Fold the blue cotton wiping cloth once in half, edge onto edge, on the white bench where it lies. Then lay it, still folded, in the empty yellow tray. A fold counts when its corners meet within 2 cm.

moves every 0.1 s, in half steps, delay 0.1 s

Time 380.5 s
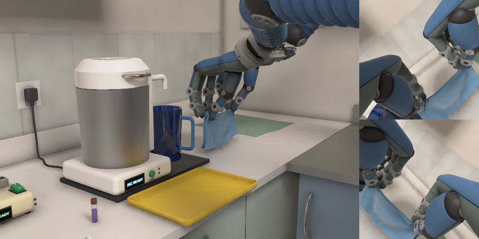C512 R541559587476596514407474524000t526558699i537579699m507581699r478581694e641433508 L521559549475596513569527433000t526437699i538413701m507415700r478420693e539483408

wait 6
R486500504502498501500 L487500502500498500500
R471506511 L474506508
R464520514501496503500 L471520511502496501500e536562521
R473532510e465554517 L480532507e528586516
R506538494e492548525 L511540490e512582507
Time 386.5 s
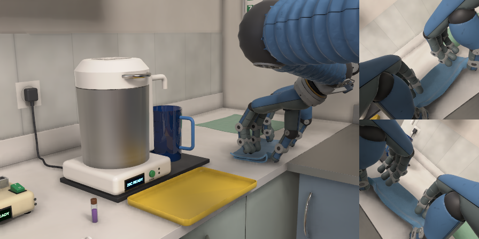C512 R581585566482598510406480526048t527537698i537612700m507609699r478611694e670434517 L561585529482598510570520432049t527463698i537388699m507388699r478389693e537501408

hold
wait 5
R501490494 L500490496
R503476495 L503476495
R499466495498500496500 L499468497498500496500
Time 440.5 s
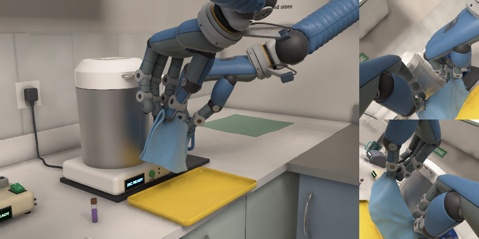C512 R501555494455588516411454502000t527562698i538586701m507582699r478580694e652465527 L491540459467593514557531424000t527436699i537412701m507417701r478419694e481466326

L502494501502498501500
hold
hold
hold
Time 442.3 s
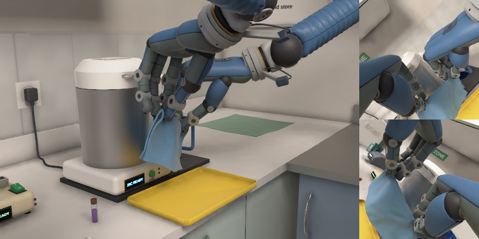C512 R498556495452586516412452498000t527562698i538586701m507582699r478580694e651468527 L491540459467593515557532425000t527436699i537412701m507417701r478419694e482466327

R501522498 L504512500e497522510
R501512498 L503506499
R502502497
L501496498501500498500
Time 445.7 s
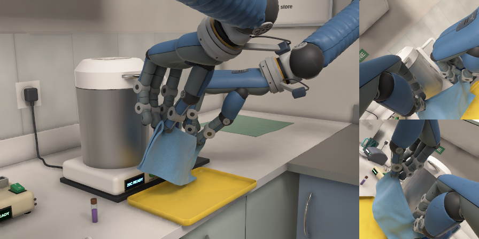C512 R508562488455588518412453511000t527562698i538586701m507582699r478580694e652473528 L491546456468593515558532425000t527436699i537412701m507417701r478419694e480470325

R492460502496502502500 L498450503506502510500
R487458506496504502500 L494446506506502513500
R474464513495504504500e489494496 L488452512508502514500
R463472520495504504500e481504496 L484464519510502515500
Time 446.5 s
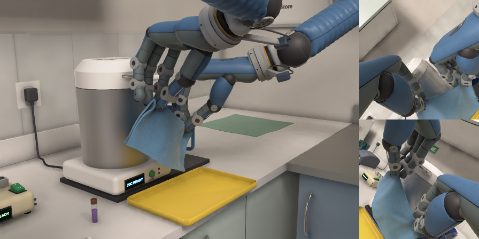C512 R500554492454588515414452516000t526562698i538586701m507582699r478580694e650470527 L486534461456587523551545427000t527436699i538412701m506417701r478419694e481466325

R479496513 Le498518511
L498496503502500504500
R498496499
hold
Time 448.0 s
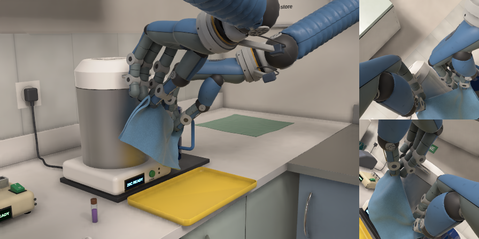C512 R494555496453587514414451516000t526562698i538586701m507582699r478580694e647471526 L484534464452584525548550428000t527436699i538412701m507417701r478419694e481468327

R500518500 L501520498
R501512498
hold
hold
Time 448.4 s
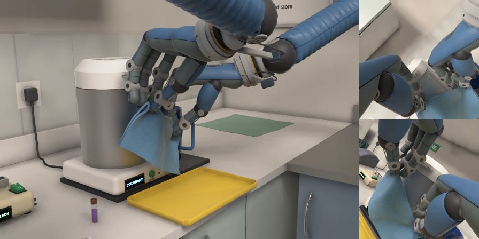C512 R493558496453587514414451515000t526562698i538586701m507582699r478580694e646473526 L483537464452584525548550428000t527436699i538412701m507417701r478419694e481470327

hold
hold
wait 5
R510498492 L506500494
R515500486e502514504 L509500489498500499500
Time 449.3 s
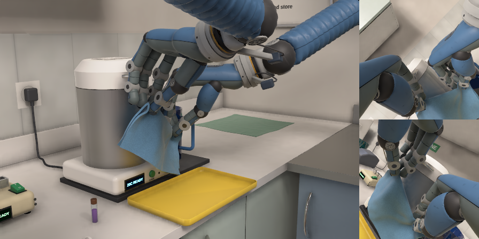C512 R493558496453587514414451515000t526562698i538586701m507582699r478580694e646473526 L483537464452584525548550428000t527436699i538412701m507417701r478419694e481470327

R522502483 L511502485498500496500
R523502481 L512500484498500496500
R523502481 L511500485499500495500
R523500481501502498500 L511500485499500495500
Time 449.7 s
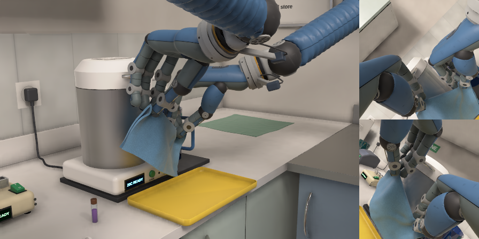C512 R497559493453587514414451515000t526562698i538586701m507582699r478580694e648475527 L485538462454585525549548427000t527436699i538412701m507417701r478419694e481470326

R522500483 L511500485497498494500
R523498481 L512500484497498494500
R522500483 L514500485496498495500
R523500484501502498500 L514504485496500495500
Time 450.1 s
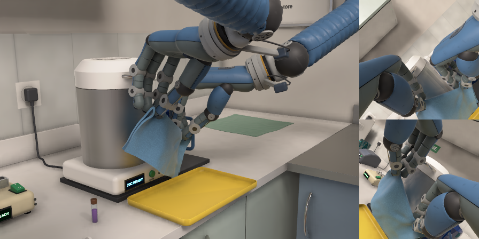C512 R500559491453587515414451515000t526562698i538586701m507582699r478580694e649474528 L487539459457587523551545427000t527436699i538412701m507417701r478419694e481469325

R523504484499502497500 L511506485498500496500
R523504484499502497500 L508508486499500495500
R522506483499502497500e497508501 L508510486499498495500
R522506483499502497500 L511512485497498494500
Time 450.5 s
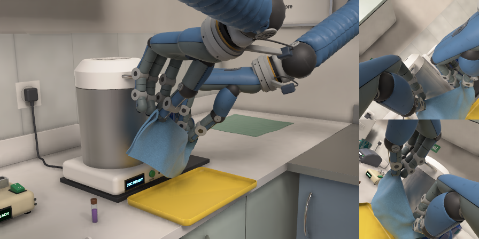C512 R504560488454587515414452517000t526562698i538586701m507582699r478580694e649474528 L488541457459589522553543426000t527436699i538412701m507417701r478419694e480469324

R522508483499502497500 L513512486
R521506484499502497500 L512512488498500496500
R514504487 L508508491
L504502493499500497500
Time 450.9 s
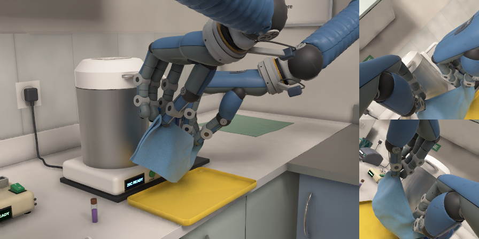C512 R507562486455588516414453518000t526562698i538586701m507582699r478580694e650475528 L490543456461590520554540426000t527436699i538412701m507417701r478419694e480470324

hold
hold
R503496499
hold
hold
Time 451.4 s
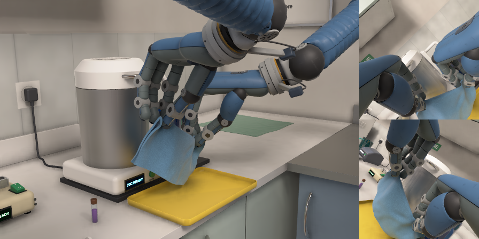C512 R507562486456588516413453518000t526562698i538586701m507582699r478580694e650475528 L490543455462590520554540426000t527436699i538412701m507417701r478419694e480470323

hold
hold
R502498497 L489504503502500501500e496520500
R506500494 L479510508
R508504491499502497500 L473524507
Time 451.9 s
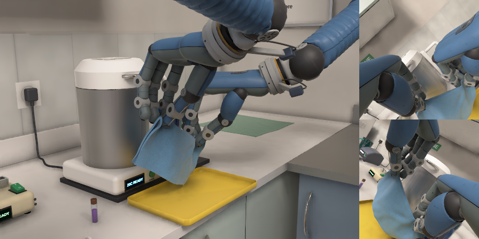C512 R507562486456588515413453518000t526562698i538586701m507582699r478580694e650475528 L489543456461590520554540426000t527436699i538412701m507417701r478419694e480471323

R511506490 L477534500503500499500
R513508489499504495500 L486542492504500498500
R515510490 L494546487503500495500
R513508489499504495500 L497546485
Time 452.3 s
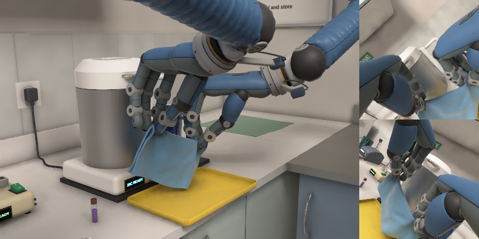C512 R509564485457589515413455519000t526562698i538586701m507582699r478580694e649475528 L486549456462590521555540426000t527436699i538412701m507417701r478419694e479474322

R512508491 L497540485500500496500
L499528490
R507502495499500497500
L501502498501500498500
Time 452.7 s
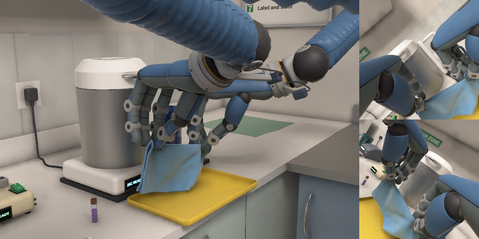C512 R511565483459590516412457521000t526562698i538586701m507582699r478580694e648474527 L485556454464591521556539427000t527436699i538412701m507417701r478419694e478478320

hold
hold
hold
hold
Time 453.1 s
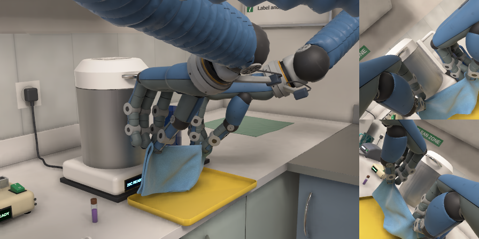C512 R511566483460590515412457521000t526562698i538586701m507582699r478580694e648474527 L485557454465591522556539427000t527436699i538412701m507417701r478419694e478479320

hold
hold
R505498496498504499500 L508496493500502500500
R510498492498506499500 L514498487498504499500
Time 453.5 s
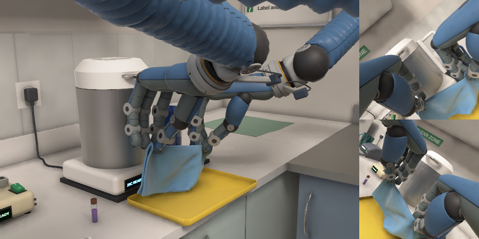C512 R511566483460590515412457521000t526562698i538586701m507582699r478580694e648474527 L485557454465591522556539427000t527436699i538412701m507417701r478419694e478479319

R514500487497510498500e486508496 L519500483
R517502487497510498500e484512495 L519504483499504497500
R517506487497512498500e483512497 L521510484498506496500
R514506487497510498500e481510496 L521516484498506496500
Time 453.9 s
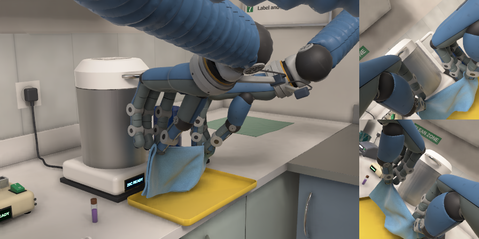C512 R513566482462591515413459527000t526561698i538586701m507582699r478580694e647475527 L488557452466592522555538425000t527436699i538412701m507417701r478419694e478479317

R514508487497510498500 L519520483498506496500
R513508489497510498500 L516520484
L512514488499504497500
R506502497499504497500
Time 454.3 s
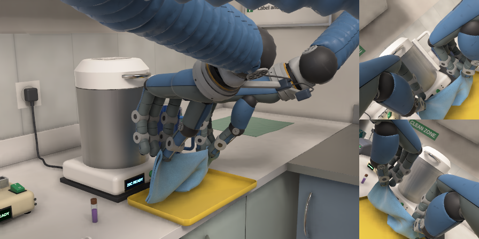C512 R515568480463592516414460532000t526561698i538586701m507582699r478580694e645476527 L490560450468592522553536423000t527436699i538412701m507417701r478419694e478480316

hold
hold
hold
hold
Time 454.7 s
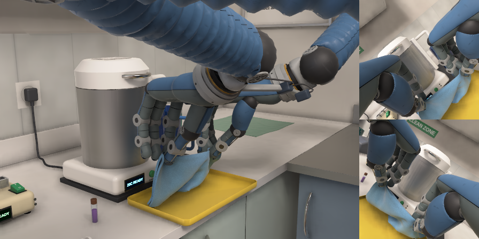C512 R516569480464592516414461534000t526561698i538586701m507582699r478580694e644475526 L491562449470593522552536423000t527436699i538412701m507417701r478419694e478481315

hold
hold
L503496499
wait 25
R500494500 L500482507498500503500e500498512
R497490501 L496466514497502505500
R496488502501500498500 L494450522496502507500
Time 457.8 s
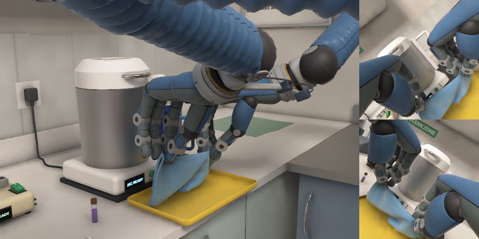C512 R516568480464592516414461534000t526561698i538586701m507582699r478580694e644475526 L491560450469592522552536422000t527436699i538412701m507417701r478419694e478480316

R495486504 L495444525496502507500
R495486504502500497500 L496444527497504510500
R494486506502500497500 L497448529496504511500
R495486504502500497500 L500450528497504512500
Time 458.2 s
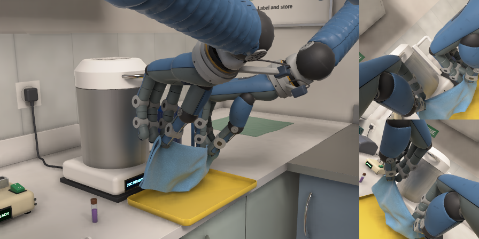C512 R515567481466592517414462533000t526561698i538586701m507582699r478580694e644473526 L489552454465592520549536421000t527436699i538412701m507417701r478419694e479475318

R497488505 L499456525498502511500
R498488503501500498500 L500468516
hold
hold
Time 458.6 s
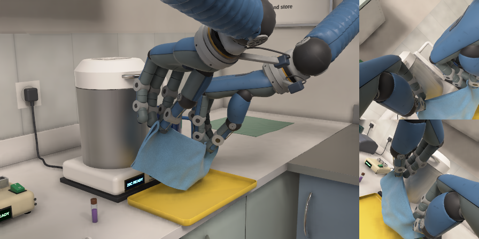C512 R514565482467593517413463533000t526561698i538586701m507582699r478580694e643470525 L489546458461590519546537420000t527436699i538412701m507417701r478419694e480469323

L503496499
hold
hold
hold
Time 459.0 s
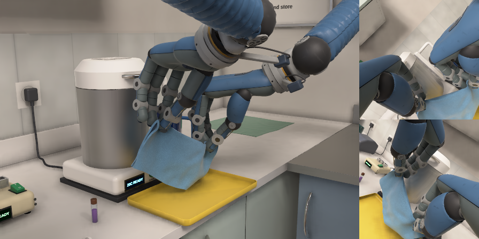C512 R514565482467593517413463533000t526561698i538586701m507582699r478580694e643470525 L489546458461590520546538420000t527436699i538412701m507417701r478419694e480470323

R503498499
hold
R503500499
hold
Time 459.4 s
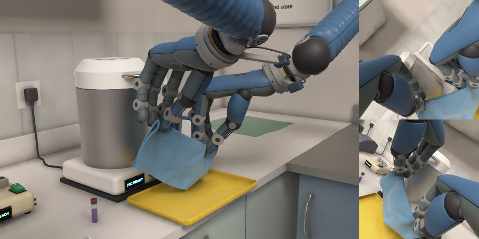C512 R514565482467593517413463533000t526561698i538586701m507582699r478580694e643470525 L489546458461590520546538420000t527436699i538412701m507417701r478419694e480470323

R503498499
hold
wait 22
R510498503497504501500 L506496506499506502500
R516498509497508501500 L509496512498510503500
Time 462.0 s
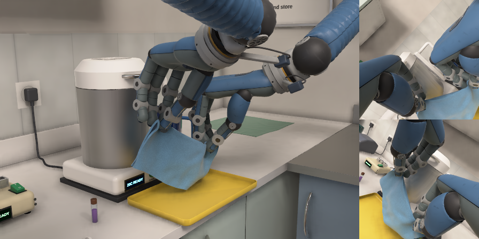C512 R514565482467593517413463533000t526561698i538586701m507582699r478580694e643471525 L489546458461590520546538420000t527436699i538412701m507417701r478419694e480470323

R520498514496512502500 L514496520499514506500
R521496515496512502500 L516498521500516507500
R523498516495514501500e510516506 L517498522501518505500e497514505
R523496516495514501500 L515498522501518505500e499516506
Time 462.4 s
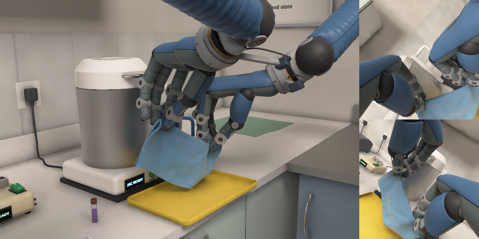C512 R517565485467593517416463539000t526561698i538586701m507582699r478580694e646472526 L491546462459589522538538416000t527436699i538412701m507417701r478419694e480469324

R523498516495514501500 L515496522501516505500
R521498515496514502500 L515496522501516505500
R522500510497514501500 L514498520501518505500
R519500507496514500500 L512500519501518505500
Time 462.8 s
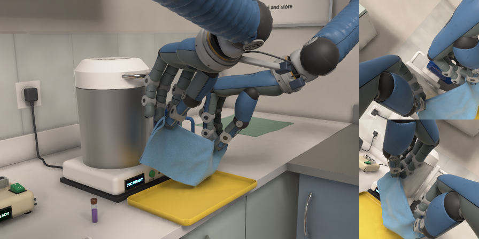C512 R520565487467593516419463547000t526561698i538586701m507582699r478580694e648473527 L493546466459588525530539413000t528436699i538412701m507417701r478419694e480470325

R519500504496516500500 L511500518500518504500
R518500501496516500500 L509500517500516504500
R518500501496516500500 L508500518499516506500
R518500501497514498500 L508500518500516507500
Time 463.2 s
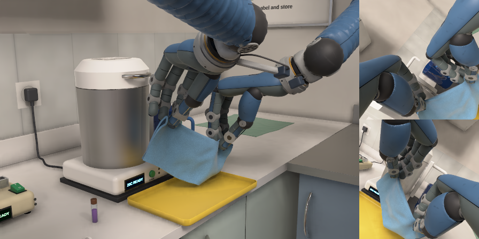C512 R524566489468593517425464555000t526561698i538586701m507582699r478580694e647474527 L495546470459586529519539410000t528436699i538412701m507417701r478419694e480470325

R518502501497512498500 L509500517501516505500
R516500500498512499500 L508500514501514505500
R513500498 L505498507501510503500
hold
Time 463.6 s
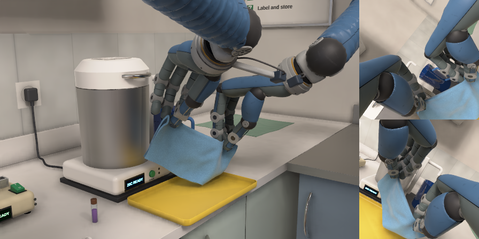C512 R526566489469594517429466562000t526561698i538586701m507582699r478580694e646475527 L496547473458585532509540409000t528436699i538412701m507417701r478419694e480470326

hold
hold
hold
hold
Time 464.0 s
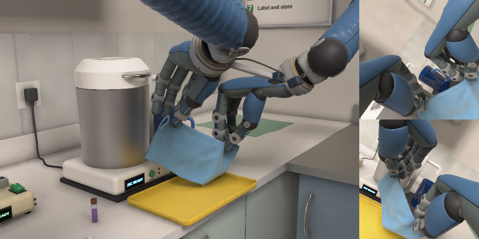C512 R527567489470594517430466562000t526561698i538586701m507582699r478580694e646475527 L496547474459585533508540408000t528436699i538412701m507417701r478419694e480470325

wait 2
R494498490 L494498490
R488498481 L488500481
R483498474e465508489 L479502472
R480498470e466512492 L478504466
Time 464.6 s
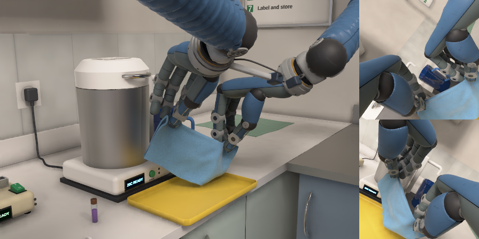C512 R526567488470594517430466562000t526561698i538586701m507582699r478580694e645474526 L495547472459585533508540409000t528436699i538412701m507417701r478419694e480470324

R480500467e464512491 L478504466
R481500468 L480504467
R482500471 L482504471
R483500474 L481504473
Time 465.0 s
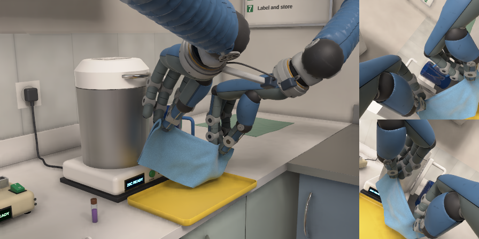C512 R522567482470594517430466562000t526561698i538586701m507582699r478580694e637476524 L490548467459585534508540409000t528436699i538412701m507417701r478419694e479472316

L488502481
hold
hold
hold
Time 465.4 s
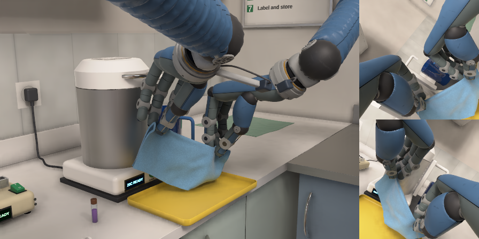C512 R520567480470594518430466562000t526561698i538586701m507582699r478580694e634476523 L488549464459585534508540409000t528436699i538412701m507417701r478419694e479472313

hold
hold
R507504492 L506502494498498499500
R510512487500498500500 L511508490499498497500
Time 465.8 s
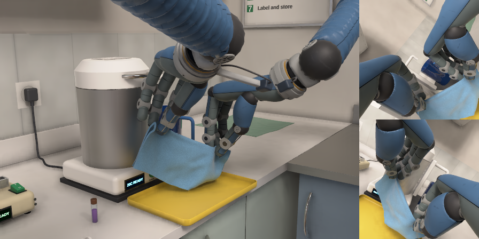C512 R520567480470594517430466562000t526562698i538586701m507582699r478580694e635476523 L489549464459585533508540409000t528436699i538412701m507417701r478419694e479472314

R513518482500496500500 L514514485500496496500
R516520481501494498500 L515516483500496496500
R516520481 L515518483499496495500
R516520481503496499500 L514518485497496494500
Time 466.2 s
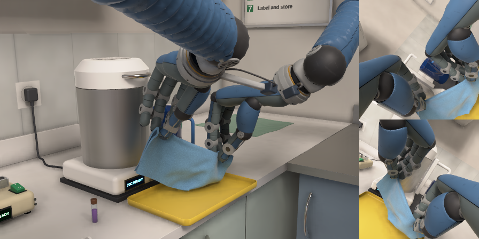C512 R522570478470594517428466561000t526562698i538586701m507582699r478580694e634477523 L490552462460586532511539409000t528436699i538412701m507417701r478419694e478473313

R513522482503496499500 L514520485497496494500
R513522482504494498500 L514520485497496494500
R513522482e493518500 L515520483497496494500
R512518484502496497500e490516497 L512518484497496494500
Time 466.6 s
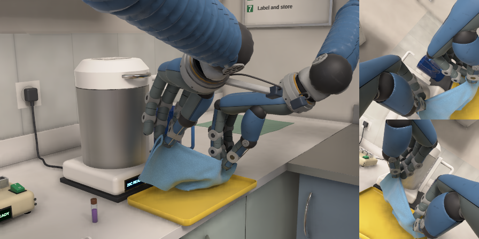C512 R524575475470594518426465558000t526562698i538586701m507582699r478580694e632479522 L492556460463588530514538408000t528436699i538412701m507417701r478419694e478475313

R512514488e496516500 L510512487
R506506494501498498500
hold
hold
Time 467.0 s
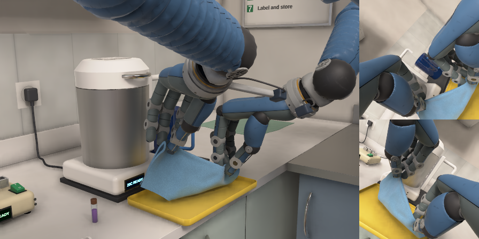C512 R525577473471594518425466557000t526562698i538586701m507582699r478580694e631481522 L494558458465589529517536408000t528436699i538412701m507417701r478419694e478476312

hold
hold
hold
hold
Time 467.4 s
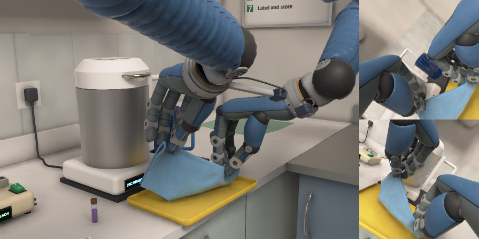C512 R525577473471594518425466556000t526562698i538586701m507582699r478580694e632481522 L494558458465589529517536408000t528436699i538412701m507417701r478419694e478476312

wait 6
R500496504500502500500 L496498507501502503500
R495496509 L491498516501504505500
R490494513499502502500 L484498523501504505500
R489496515499502502500 L485498526501506505500
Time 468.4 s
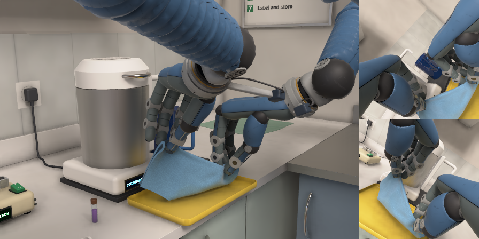C512 R524577474471594518425466557000t526562698i538586701m507582699r478580694e632481522 L492558459463588529515537408000t528436699i538412701m507417701r478419694e478476313

R489494515499502502500 L485496526501504505500
R491494516499504502500 L486496524503506506500
R491492516 L484496523502506508500
R492494514 L483498520
